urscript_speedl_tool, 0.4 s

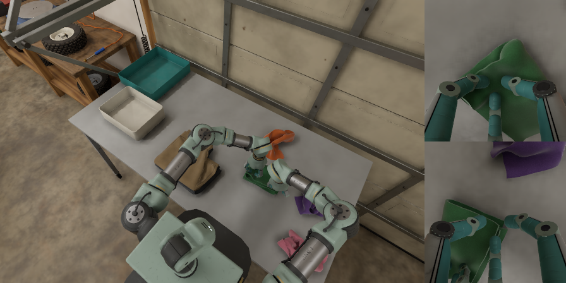R 323 1072 457, 27 96 11, -56 24 -79, 30, tips 0 -23 146, 20 12 145, -20 11 146. L 213 1111 567, 0 100 0, 60 0 80, 21, tips 0 18 145, 15 -10 146, -17 -10 146. Base. Camera 1959, 0 83 56, 100 0 0

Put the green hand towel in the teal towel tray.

speedl(in_tool([-0.056, -0.042, -0.013, -0.33, -0.19, 0.01]), a=5) # right
rq_move(197) # right
set_thumb([0.000, -0.008, 0.004]) # right
set_index([0.012, 0.006, 0.004]) # right
set_middle([-0.011, 0.005, 0.004]) # right
speedl(in_tool([0.000, 0.000, 0.000, 0.00, 0.00, 0.00]), a=5) # left
rq_move(214) # left
set_thumb([0.000, 0.000, 0.000]) # left
set_index([0.000, 0.000, 0.000]) # left
set_middle([0.000, 0.000, 0.000]) # left
set_base([0.000, 0.000, 0.000])
